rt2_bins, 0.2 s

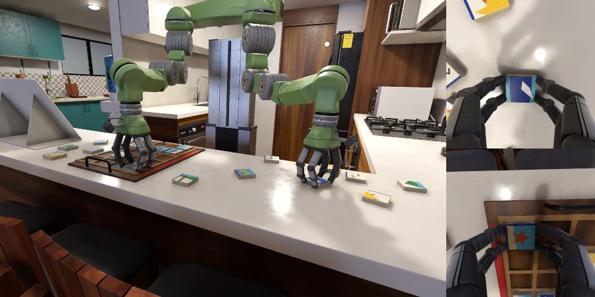R 616 14 987, -1 0 -100, 0 -100 0, 52, tips 18 -35 147, 18 33 146, -18 33 146, -18 -34 146. L 445 515 977, 0 0 -100, 82 -57 0, 47, tips 19 32 146, 18 -32 146, -18 -32 146, -18 32 146. Base. Camera 1122 546 1225, -87 -42 -26, -44 90 2

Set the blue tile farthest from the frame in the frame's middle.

0 128 128 128 128 128 128 149 128 128 128 128 128 128 128 128 128 128 128 128 128 128 129 128 128 128 189 128 128 128 128 128 128 128 128 128 128 128 128 128 128 128
